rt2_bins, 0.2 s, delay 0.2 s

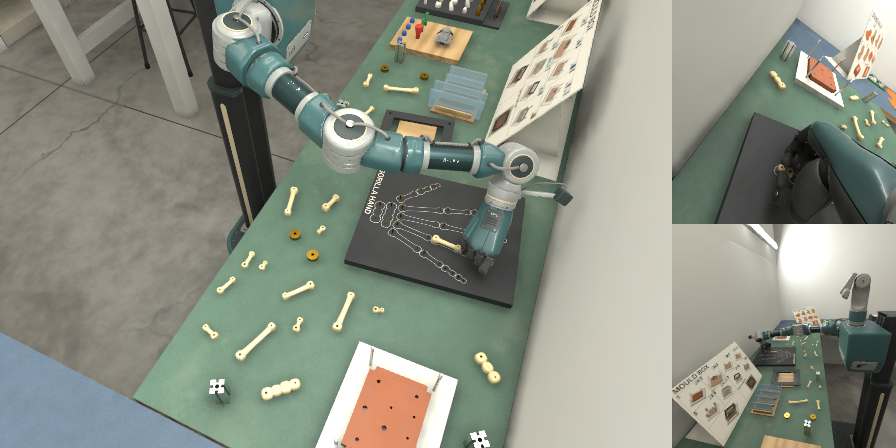R 697 -306 20, 9 -1 -100, -14 -99 -1, 0, tips 17 34 107, 19 54 107, 6 44 66, -10 42 59, -21 41 53. Base. Camera 632 -919 877, -25 54 -80, 91 40 -1

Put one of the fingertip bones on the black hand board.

0 128 128 127 128 128 128 255 128 128 128 128 128 128 128 128 128 128 128 128 128 128 128 128 128 128
